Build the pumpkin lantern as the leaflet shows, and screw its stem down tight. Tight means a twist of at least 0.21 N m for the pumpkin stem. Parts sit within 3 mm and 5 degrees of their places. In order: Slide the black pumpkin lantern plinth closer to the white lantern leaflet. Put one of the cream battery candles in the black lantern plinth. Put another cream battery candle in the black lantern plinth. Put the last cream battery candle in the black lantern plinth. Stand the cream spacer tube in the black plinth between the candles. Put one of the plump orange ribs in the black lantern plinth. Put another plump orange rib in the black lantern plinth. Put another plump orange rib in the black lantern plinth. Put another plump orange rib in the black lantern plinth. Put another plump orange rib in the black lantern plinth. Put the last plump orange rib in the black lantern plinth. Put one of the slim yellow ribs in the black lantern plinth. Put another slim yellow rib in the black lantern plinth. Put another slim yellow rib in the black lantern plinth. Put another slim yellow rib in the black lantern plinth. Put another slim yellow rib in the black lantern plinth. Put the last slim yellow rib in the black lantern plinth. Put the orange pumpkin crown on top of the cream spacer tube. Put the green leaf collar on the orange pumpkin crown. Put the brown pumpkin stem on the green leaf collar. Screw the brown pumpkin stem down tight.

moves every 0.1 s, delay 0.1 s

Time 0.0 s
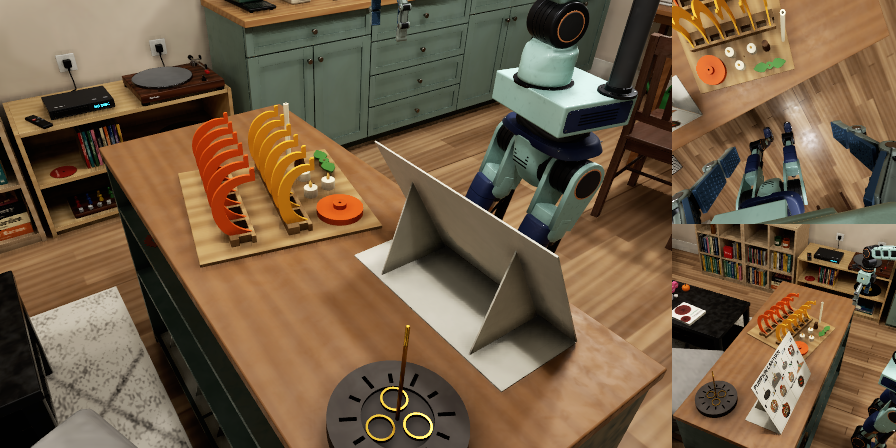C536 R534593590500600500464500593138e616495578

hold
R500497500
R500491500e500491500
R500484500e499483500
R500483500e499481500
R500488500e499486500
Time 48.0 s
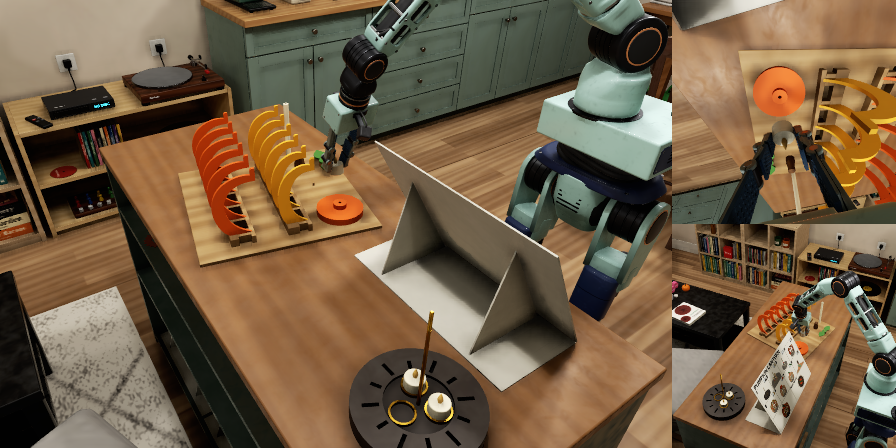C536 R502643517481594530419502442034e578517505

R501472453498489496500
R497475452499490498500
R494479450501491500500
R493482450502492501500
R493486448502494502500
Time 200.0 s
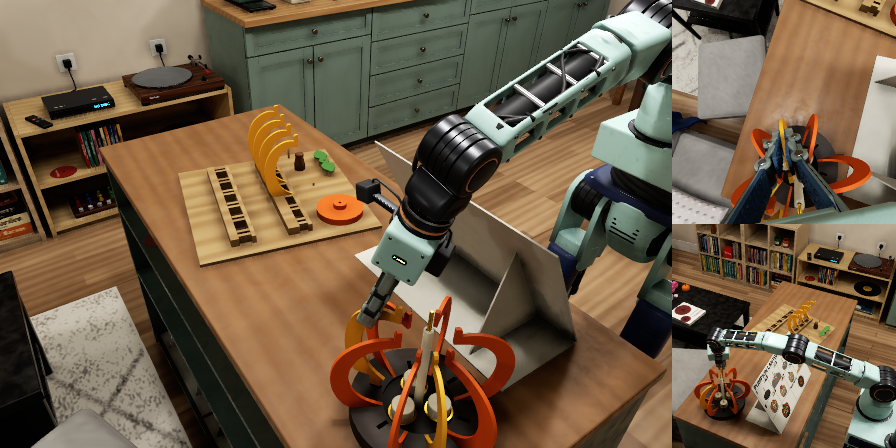C536 R513633386471595513543500590005e604550426

R501500500501500501500
R502500499502501501500
R502502498
R501505499
R500505501
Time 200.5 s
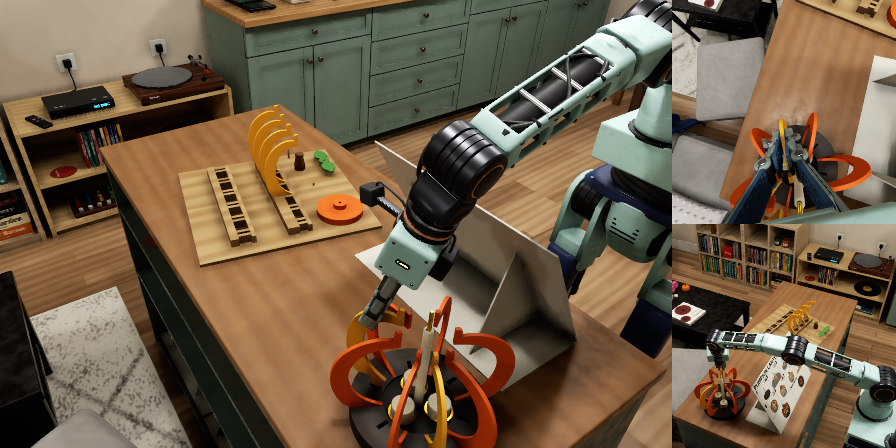C536 R514633385470594515544499590005e605551425

R500503501
R500502500
R500502500
R500504500
R500505500
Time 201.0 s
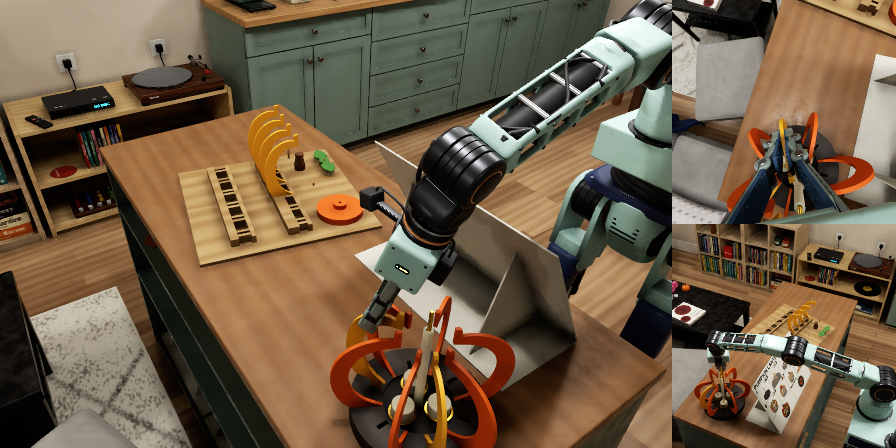C536 R514635385470594515544499590005e605551425

R500506500
R500505500
R500504500
R500503500
R500503500
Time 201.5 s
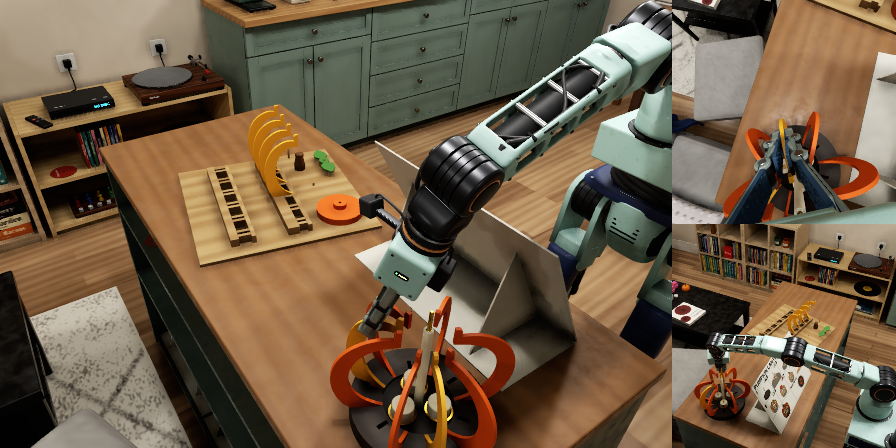C536 R514638385470594515544499590005e604553425

R500503500
R500502500
R500502500
R500503500
R500504500
R500500500
hold
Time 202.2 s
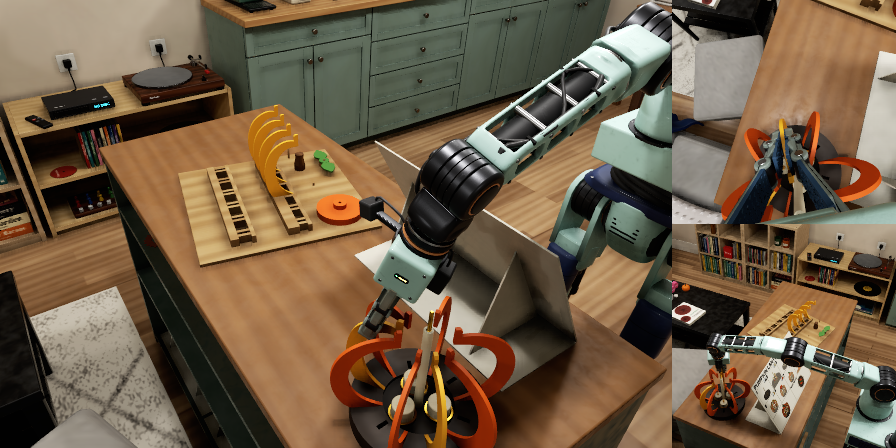C536 R514639385470594515543499590005e604553425

hold
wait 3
R500500500500500500514
R500500500500500500511
hold
hold
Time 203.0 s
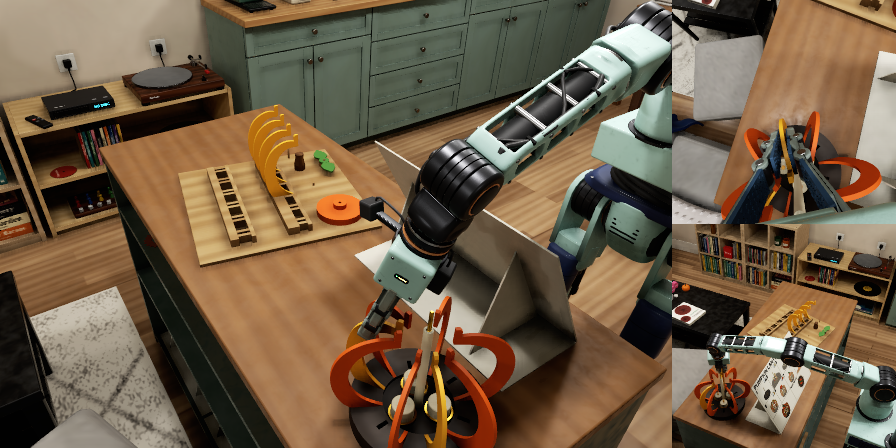C536 R514639385470594515544499590016e604553425

hold
hold
R500490500
R499481501
R498479505500499500500
R495484513500498500507
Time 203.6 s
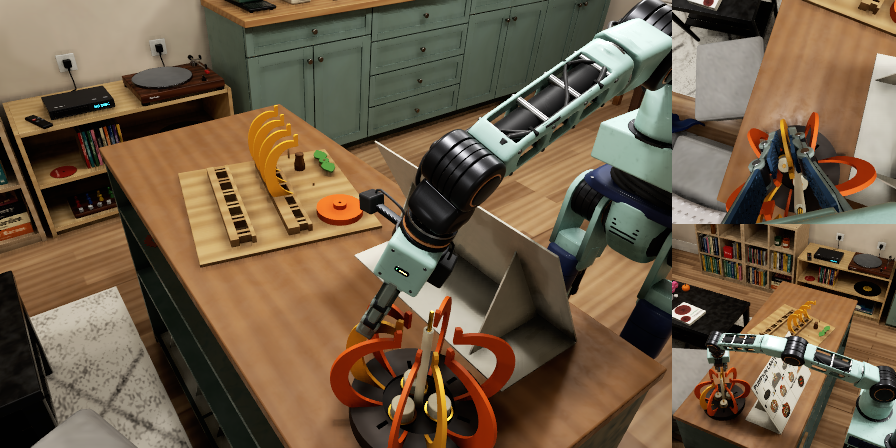C536 R514634385470594515543500590017e605551425

R490488526500495500500
R485489539500493500500
R482490550499492500500
R481492556499490500500
R481494559500490500500
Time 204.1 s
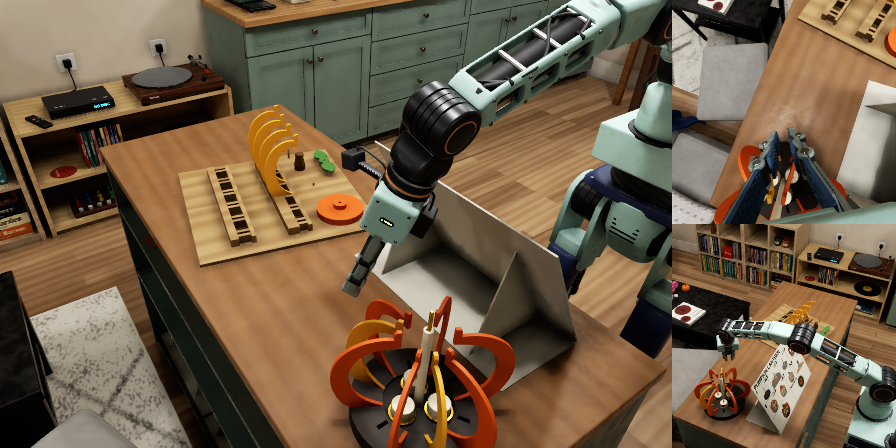C536 R508628401468594512534500594017e604537434

R482496559500490500500
R483497557500490500500
R483497559500490500500
R483498559500490500500
R483499560500489500500
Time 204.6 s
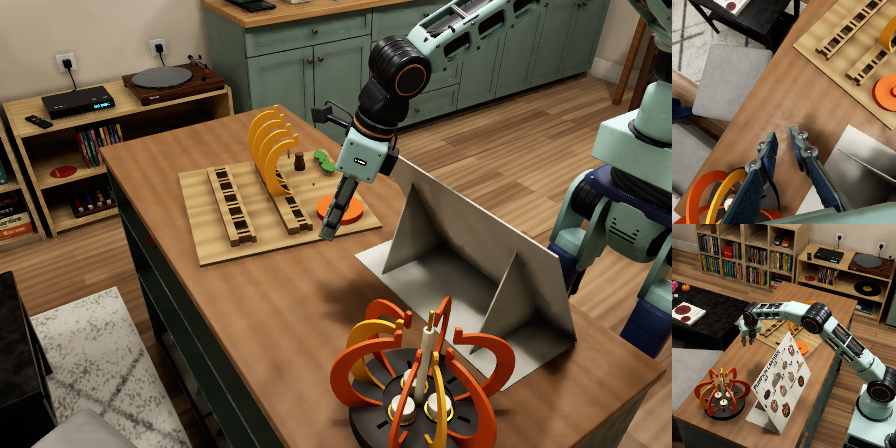C536 R498625433467594505516500599024e599525453

R483499559500489500500
R483500560500490500500
R483499560500490500500
R484500559500490500500
R484500559500490500500
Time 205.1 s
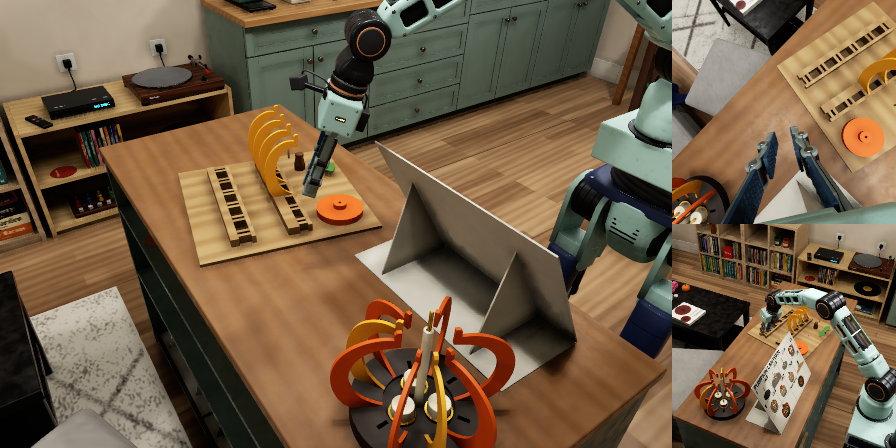C536 R489625466467594499496500600024e593524475

R484500558500489500500
R484500559500489500500
R484500558500490500500
R484500557500490500500
R486500552500491500500
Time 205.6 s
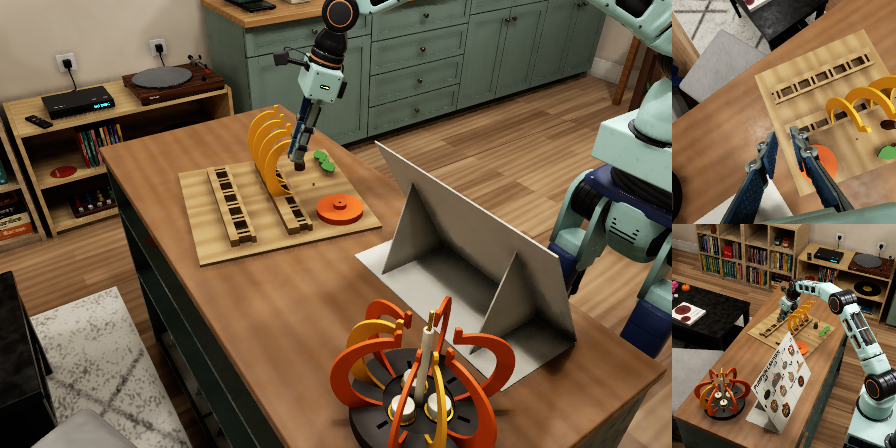C536 R481625498468595492476500597024e586533497

R490500540500493501500
R493500527500496501500
R496500513
hold
hold
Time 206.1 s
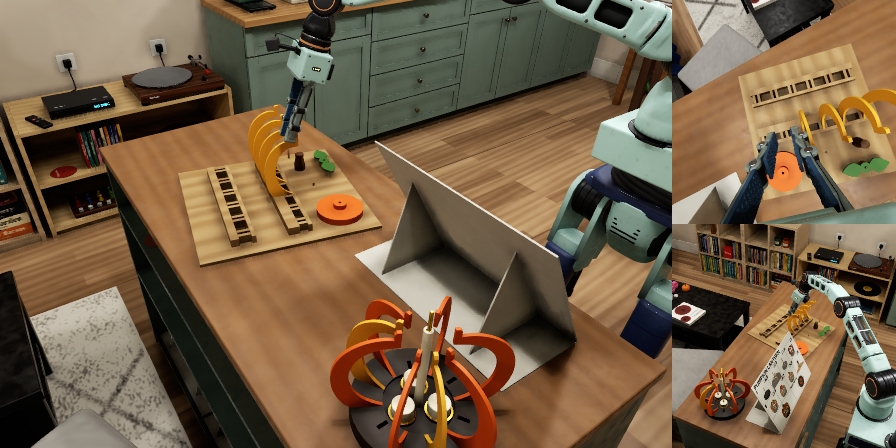C536 R476625517470595488466501594024e583546508

hold
R500500500
B499495500
R500500500500499500500 B498486501
B496479501
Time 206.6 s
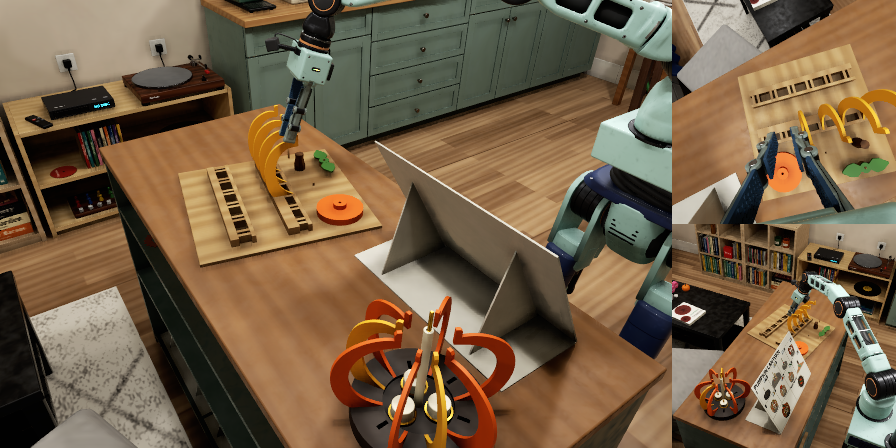C536 R476625517469594489466500594024e582546509

B496477501
B496480501
B498488501
hold
hold
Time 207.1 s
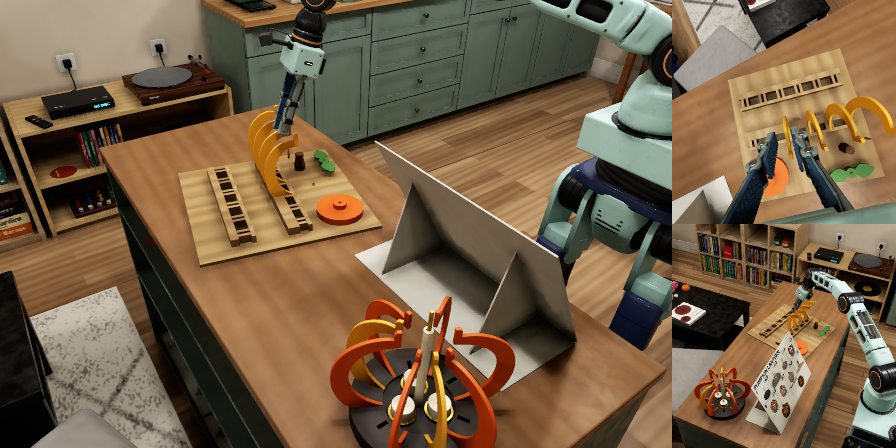C536 R471625526470595488465500594024e578546518

hold
hold
hold
hold
R499508500
